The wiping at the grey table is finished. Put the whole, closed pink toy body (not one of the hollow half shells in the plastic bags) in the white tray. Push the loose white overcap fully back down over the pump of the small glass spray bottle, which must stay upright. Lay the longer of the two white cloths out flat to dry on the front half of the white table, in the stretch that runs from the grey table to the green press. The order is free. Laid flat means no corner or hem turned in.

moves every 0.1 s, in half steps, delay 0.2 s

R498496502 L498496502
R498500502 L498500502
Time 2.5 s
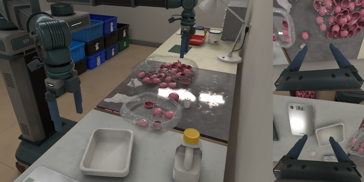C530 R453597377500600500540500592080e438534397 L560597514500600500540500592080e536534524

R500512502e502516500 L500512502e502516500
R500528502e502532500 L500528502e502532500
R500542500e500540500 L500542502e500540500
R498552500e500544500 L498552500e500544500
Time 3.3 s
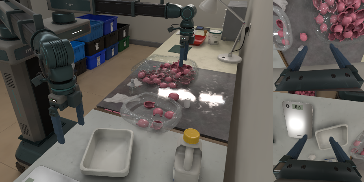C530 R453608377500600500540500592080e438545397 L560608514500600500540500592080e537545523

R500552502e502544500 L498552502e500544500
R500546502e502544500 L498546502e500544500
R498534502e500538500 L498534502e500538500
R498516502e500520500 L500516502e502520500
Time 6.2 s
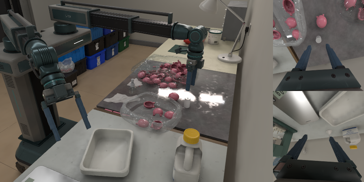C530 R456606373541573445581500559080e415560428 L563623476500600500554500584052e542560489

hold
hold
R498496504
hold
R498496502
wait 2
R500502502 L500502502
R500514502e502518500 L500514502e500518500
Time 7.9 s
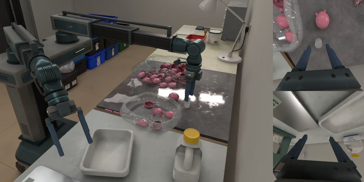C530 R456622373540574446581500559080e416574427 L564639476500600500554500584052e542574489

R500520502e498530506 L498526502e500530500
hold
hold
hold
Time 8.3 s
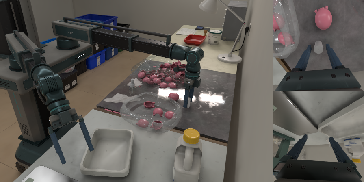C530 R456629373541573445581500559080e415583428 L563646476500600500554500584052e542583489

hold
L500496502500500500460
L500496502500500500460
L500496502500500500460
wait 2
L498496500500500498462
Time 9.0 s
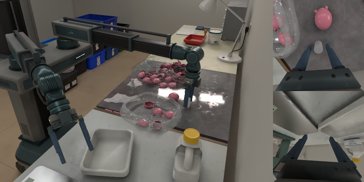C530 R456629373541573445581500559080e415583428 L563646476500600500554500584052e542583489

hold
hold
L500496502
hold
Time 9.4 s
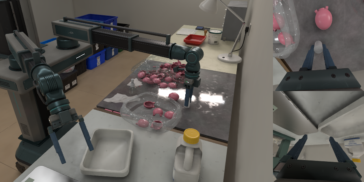C530 R456629373541573445581500559080e415583428 L563646476500600500554500584027e542583489

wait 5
R498488502e500492500 L500488502e502492502
R498474502e500478500 L500474502e502478502
R498458502e500464500 L498458502e502464500
R500446502e500458502 L498446502e502458500
R500438502e498456506 L500438500e502456500
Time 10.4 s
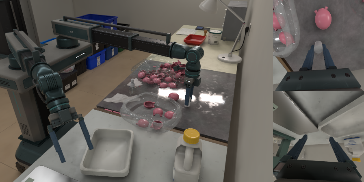C530 R456627373541573445581500559080e415581428 L564644476500600500554500584027e542581489

R498442502e498458504 L500440500e504458500
R498446502e500458502 L498440502e502458502
R500448502e500458500 L498442502e502458502
R500446502e500458500 L500440502e502458502
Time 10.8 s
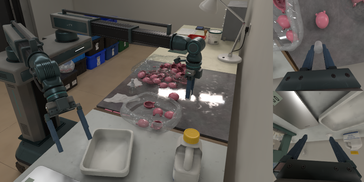C530 R456617373541572444581500559080e415571429 L564635476500600500554500584027e542571489

R498446502e500456500 L500440502e502456500
R498452502e502458498 L498446502e502458502
R500464502e504462494 L498458502e502462500
R500482500e504482496
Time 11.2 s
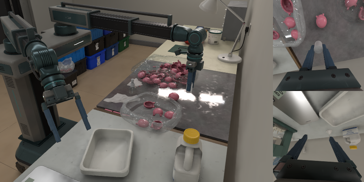C530 R456607373541572444581500559080e415561429 L564625476500600500554500584027e542561489

hold
R498498502 L500498500
hold
hold
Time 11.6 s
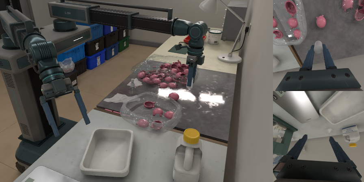C530 R456602373541573445581500559080e415556428 L564619476500600500554500584027e542556489

L477494512
L454494525
L433496535
L421496540
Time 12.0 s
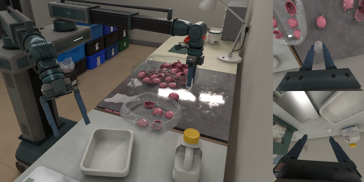C530 R456602373541573445581500559080e415556428 L563619476500600500554500584027e540556489

L415496544
L417496542500500502500
L419498542
L417498542
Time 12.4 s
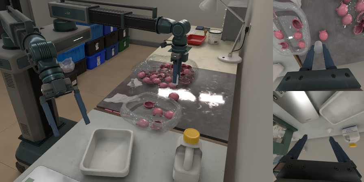C530 R456602373540573445581500559080e415556428 L545619485501600500554499584027e524556498

L417498542
L417498542
L419498542
L419498542
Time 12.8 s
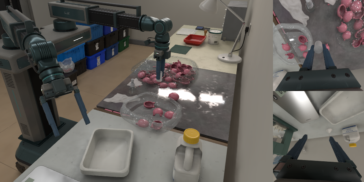C530 R456602373540573445581500559080e415556428 L527619494500600500554500584027e506556507

L423498539
L431498535
L446498528
L460496521
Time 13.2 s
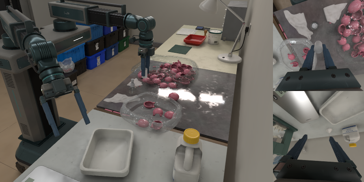C530 R456602373541573445581500559080e415556428 L509619503500600500554500584027e489556516

L477498512
hold
hold
hold
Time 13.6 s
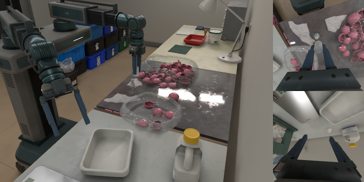C530 R456602373541573445581500559080e415556428 L500619507500600500554500584027e480556521

hold
hold
L498498504
hold
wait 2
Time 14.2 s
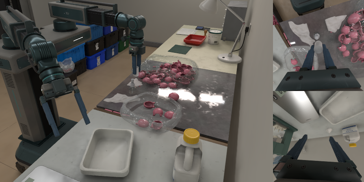C530 R456602373541573445581500559080e415556428 L500619507500600500554500584027e480556521

L490498505
L481498507
L477496506
L479498507
L488498505
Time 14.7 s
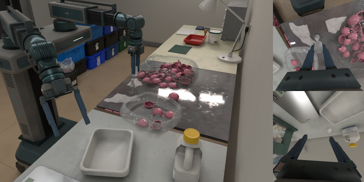C530 R456602373541573445581500559080e415556428 L498619508500600500554500584027e478556522

hold
hold
hold
hold
R498500502 L498502502
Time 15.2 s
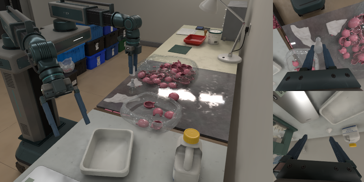C530 R456602373541573445581500559080e415556428 L496619508500600500554500584027e476556523

R498514502e500518500 L498516502e498518502
R500530502e500534500 L498532502e498534502
R500542502e502542498 L500542500e500542502
R500542502e502544498 L500542500e500544502
R498534502e500538500 L498536502e498538502
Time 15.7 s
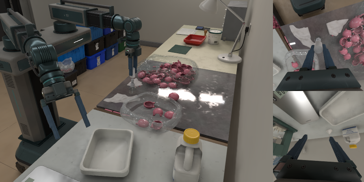C530 R456606373541573445581500559080e415560428 L496623508500600500554500584027e476560523

R498518502e500522500 L498518502e498522502
hold
L500496502
hold
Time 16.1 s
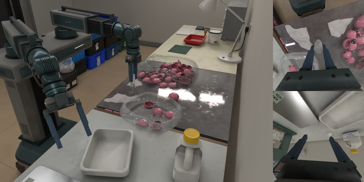C530 R456614373541573445581500559080e415568428 L496631508500600500554500584027e476568523

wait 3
L498500502
R500500500 L498502502
R500502500 L498504502
R498504502 L498506502
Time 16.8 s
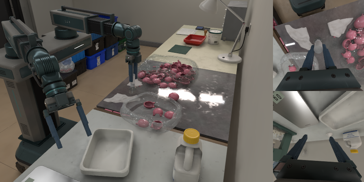C530 R456614373540573445581500559080e415568428 L496630508500600500554500584027e476568523

R498504502 L500506502
R498506502 L500506502
R500496502e500498500 L500496502e500498500
hold
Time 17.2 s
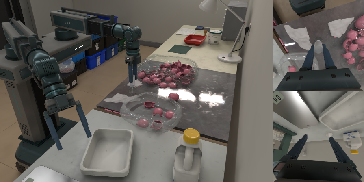C530 R456615373541573445581500559080e415569428 L496632508500600500554500584027e476569523

hold
hold
hold
L498498500
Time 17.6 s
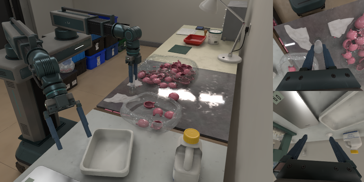C530 R456615373540573445581500559080e415569428 L496632508500600500554500584027e476569523

hold
hold
hold
hold
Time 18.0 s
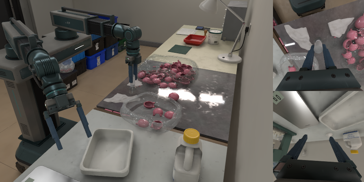C530 R456615373540573445581500559080e415569428 L496632508500600500554500584027e476569523

R500498502
R500500502 L498502502
R498502502 L498504502
R498504502 L500506502
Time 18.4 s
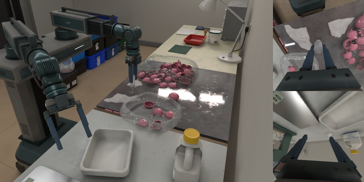C530 R456615373540573445581500559080e416569428 L496632508500600500554500584027e476569523

R498504500 L500506500
R500506500 L498506502
R500504502 L498506502
R498504502 L500504502
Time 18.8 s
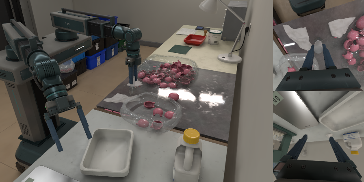C530 R456617373541573445581500559080e415570428 L496634508500600500554500584027e476570523

R498502502 L500504502
R500498502 L500498502
hold
hold
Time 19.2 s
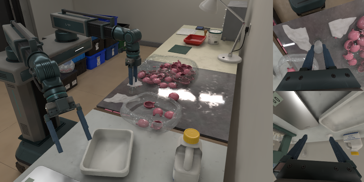C530 R456618373541573445581500559080e415572428 L496635508500600500554500584027e476572523

hold
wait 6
L500498502500500500519
hold
hold
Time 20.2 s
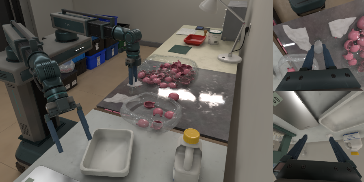C530 R456618373541573445581500559080e416572428 L496634508500600500554500584027e476572523

hold
hold
hold
hold
hold
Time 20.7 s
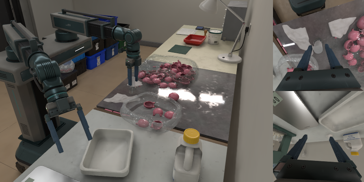C530 R456618373540573445581500559080e416572428 L496635508499600500554500584046e476572523

R498492502 L498494500
R498480502e500484500 L498482500e500484500
R498464502e500468500 L500464502e500468500
R498452502e500458500 L500452502e500458500
R500450502e500456500 L498450502e500456500
R500458500e500460498 L498458502e500460500
